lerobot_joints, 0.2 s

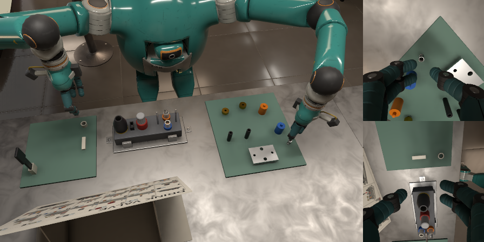R joints 118 87 -57 106 113 -112 -127, 446 -292 205, 0 1 -100, -100 1 0, 48, tips 0 -33 146, 12 32 146, -12 32 147. L joints 117 81 -82 85 -77 92 -18, 564 351 77, 0 0 -100, 66 -75 0, 18, tips 0 18 146, 12 -18 146, -12 -17 147. Torso joints 380. Base. Camera 979 -81 821, -56 9 -82, 16 99 1
{"right_j1.pos": 117.7, "right_j2.pos": 87.1, "right_j3.pos": -56.5, "right_j4.pos": 105.5, "right_j5.pos": 113.3, "right_j6.pos": -111.6, "right_j7.pos": -126.8, "right_grip.pos": 38, "right_thumb_x.pos": 0.0, "right_thumb_y.pos": -33.0, "right_thumb_z.pos": 145.5, "right_index_x.pos": 11.5, "right_index_y.pos": 31.8, "right_index_z.pos": 146.5, "right_middle_x.pos": -11.5, "right_middle_y.pos": 32.1, "right_middle_z.pos": 146.9, "left_j1.pos": 116.6, "left_j2.pos": 80.7, "left_j3.pos": -81.9, "left_j4.pos": 84.6, "left_j5.pos": -77.0, "left_j6.pos": 91.5, "left_j7.pos": -18.3, "left_grip.pos": 14, "left_thumb_x.pos": 0.0, "left_thumb_y.pos": 18.0, "left_thumb_z.pos": 145.8, "left_index_x.pos": 11.5, "left_index_y.pos": -17.6, "left_index_z.pos": 146.4, "left_middle_x.pos": -11.5, "left_middle_y.pos": -17.1, "left_middle_z.pos": 146.7, "t1.pos": 379.9, "forward.pos": 0.0, "left.pos": 0.0, "turn_left.pos": 0.0}

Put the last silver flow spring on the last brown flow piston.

{"right_j1.pos": 117.8, "right_j2.pos": 87.1, "right_j3.pos": -56.5, "right_j4.pos": 105.5, "right_j5.pos": 113.4, "right_j6.pos": -111.7, "right_j7.pos": -126.8, "right_grip.pos": 38, "right_thumb_x.pos": 0.0, "right_thumb_y.pos": -33.2, "right_thumb_z.pos": 145.5, "right_index_x.pos": 11.5, "right_index_y.pos": 31.2, "right_index_z.pos": 146.4, "right_middle_x.pos": -11.5, "right_middle_y.pos": 31.9, "right_middle_z.pos": 146.9, "left_j1.pos": 114.7, "left_j2.pos": 80.7, "left_j3.pos": -82.2, "left_j4.pos": 85.5, "left_j5.pos": -77.8, "left_j6.pos": 89.3, "left_j7.pos": -18.0, "left_grip.pos": 14, "left_thumb_x.pos": 0.0, "left_thumb_y.pos": 17.7, "left_thumb_z.pos": 145.7, "left_index_x.pos": 11.5, "left_index_y.pos": -17.9, "left_index_z.pos": 146.8, "left_middle_x.pos": -11.5, "left_middle_y.pos": -17.5, "left_middle_z.pos": 146.3, "t1.pos": 379.8, "forward.pos": -0.2, "left.pos": 0.1, "turn_left.pos": 0.0}
